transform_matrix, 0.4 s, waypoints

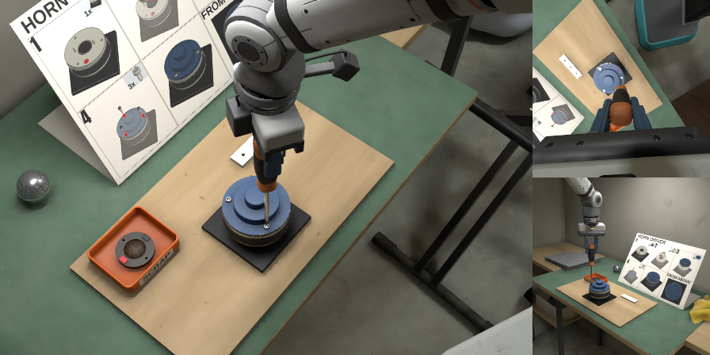R 458 258 252, 0 0 -100, -99 12 0, 29. Camera 0 494 1014, 48 -24 -84, -45 -89 1
matrix: -0.123 -0.992 -0.003 0.458 -0.992 0.123 0.003 0.258 -0.002 0.003 -1.000 0.252; gripper: 0.029

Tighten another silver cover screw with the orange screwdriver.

matrix: 0.748 -0.663 -0.001 0.456 -0.663 -0.748 0.000 0.259 0.000 0.001 -1.000 0.251; gripper: 0.000
